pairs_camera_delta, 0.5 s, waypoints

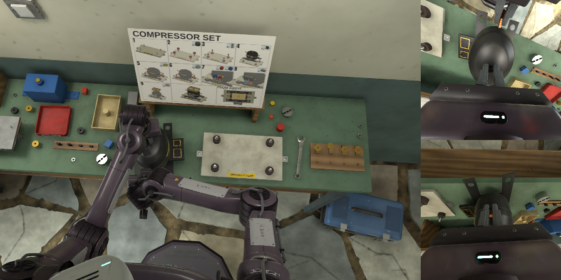R -206 119 1269, -3 -20 98, -100 4 -2, 7. L -213 1 1246, 0 32 95, -98 20 -7, 11. Base. Camera 1339, 0 -32 -95

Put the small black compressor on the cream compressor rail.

R: position x=-1 y=+0 z=-1 rotation rx=+0.0 ry=+0.8 rz=+0.7 grip=+18 | L: position x=-1 y=-3 z=+1 rotation rx=+0.1 ry=+0.1 rz=+0.0 grip=+15 | base forward=+0 left=+0 turn_left=+0.0
